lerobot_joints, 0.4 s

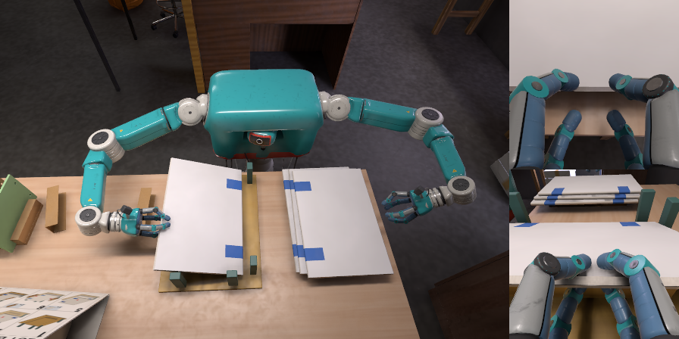R joints 45 78 -35 80 -19 82 -129, 470 -333 123, -2 98 -22, 69 -14 -71, 13, tips 0 -13 122, 13 0 123, 0 13 123, -14 0 123. L joints 47 87 -38 83 -34 86 -128, 449 390 98, 0 -82 -57, -70 -40 58, 42, tips 0 28 123, 28 0 123, 0 -28 123, -28 0 123. Torso joints 330. Base. Camera 854 -97 955, -57 5 -82, 6 100 2
{"right_j1.pos": 45.5, "right_j2.pos": 78.0, "right_j3.pos": -35.5, "right_j4.pos": 80.4, "right_j5.pos": -19.2, "right_j6.pos": 82.0, "right_j7.pos": -129.0, "right_grip.pos": 10, "right_thumb_x.pos": 0.0, "right_thumb_y.pos": -13.1, "right_thumb_z.pos": 121.9, "right_index_x.pos": 13.1, "right_index_y.pos": 0.0, "right_index_z.pos": 122.9, "right_middle_x.pos": 0.0, "right_middle_y.pos": 13.4, "right_middle_z.pos": 122.7, "right_ring_x.pos": -13.9, "right_ring_y.pos": 0.0, "right_ring_z.pos": 123.0, "left_j1.pos": 47.4, "left_j2.pos": 87.1, "left_j3.pos": -37.6, "left_j4.pos": 82.6, "left_j5.pos": -33.5, "left_j6.pos": 85.8, "left_j7.pos": -128.0, "left_grip.pos": 33, "left_thumb_x.pos": 0.0, "left_thumb_y.pos": 27.8, "left_thumb_z.pos": 122.9, "left_index_x.pos": 27.8, "left_index_y.pos": 0.0, "left_index_z.pos": 123.2, "left_middle_x.pos": 0.0, "left_middle_y.pos": -27.7, "left_middle_z.pos": 123.2, "left_ring_x.pos": -27.8, "left_ring_y.pos": 0.0, "left_ring_z.pos": 123.2, "t1.pos": 329.9, "forward.pos": 0.0, "left.pos": 0.0, "turn_left.pos": 0.0}

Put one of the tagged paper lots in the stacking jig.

{"right_j1.pos": 46.6, "right_j2.pos": 77.9, "right_j3.pos": -39.0, "right_j4.pos": 81.9, "right_j5.pos": -28.4, "right_j6.pos": 79.5, "right_j7.pos": -127.5, "right_grip.pos": 0, "right_thumb_x.pos": -1.0, "right_thumb_y.pos": 12.2, "right_thumb_z.pos": 103.6, "right_index_x.pos": -27.0, "right_index_y.pos": 3.0, "right_index_z.pos": 82.8, "right_middle_x.pos": -1.0, "right_middle_y.pos": -27.1, "right_middle_z.pos": 83.8, "right_ring_x.pos": 27.1, "right_ring_y.pos": 2.0, "right_ring_z.pos": 81.1, "left_j1.pos": 47.4, "left_j2.pos": 87.0, "left_j3.pos": -37.7, "left_j4.pos": 82.4, "left_j5.pos": -33.6, "left_j6.pos": 85.8, "left_j7.pos": -128.1, "left_grip.pos": 33, "left_thumb_x.pos": 0.0, "left_thumb_y.pos": 28.1, "left_thumb_z.pos": 122.9, "left_index_x.pos": 28.1, "left_index_y.pos": 0.0, "left_index_z.pos": 123.3, "left_middle_x.pos": 0.0, "left_middle_y.pos": -28.0, "left_middle_z.pos": 123.3, "left_ring_x.pos": -28.1, "left_ring_y.pos": 0.0, "left_ring_z.pos": 123.5, "t1.pos": 330.3, "forward.pos": 0.0, "left.pos": 0.0, "turn_left.pos": 0.0}
